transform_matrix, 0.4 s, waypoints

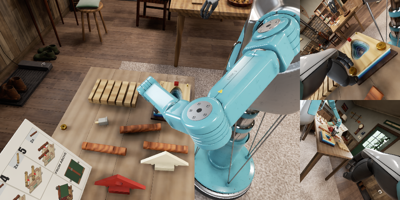R 340 -414 203, 17 30 -94, 47 81 34, 12, tips 16 33 125, 21 60 126, 4 60 125. L 372 250 70, 0 0 -100, -21 98 0, 37, tips 15 -21 124, 24 -73 126, 6 -73 125. Base. Camera 161 828 748, 27 -64 -72, -92 -40 1
right matrix: -0.866 0.471 0.165 0.340 0.499 0.814 0.297 -0.414 0.006 0.340 -0.941 0.203; gripper: 0.012; thumb: 0.016 0.033 0.125; index: 0.021 0.060 0.126; middle: 0.004 0.060 0.125
left matrix: -0.977 -0.211 -0.002 0.372 -0.211 0.977 0.003 0.250 0.002 0.003 -1.000 0.070; gripper: 0.037; thumb: 0.015 -0.021 0.124; index: 0.024 -0.073 0.126; middle: 0.006 -0.073 0.125
base: 0.000 0.000 0.000

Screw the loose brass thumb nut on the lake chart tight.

right matrix: -0.867 0.471 0.165 0.340 0.499 0.814 0.297 -0.414 0.005 0.339 -0.941 0.203; gripper: 0.011; thumb: 0.016 0.034 0.124; index: 0.021 0.061 0.126; middle: 0.004 0.060 0.126
left matrix: -0.987 -0.158 0.005 0.373 -0.158 0.987 0.006 0.253 -0.006 0.005 -1.000 0.070; gripper: 0.016; thumb: 0.015 -0.033 0.124; index: 0.024 -0.059 0.126; middle: 0.006 -0.061 0.125
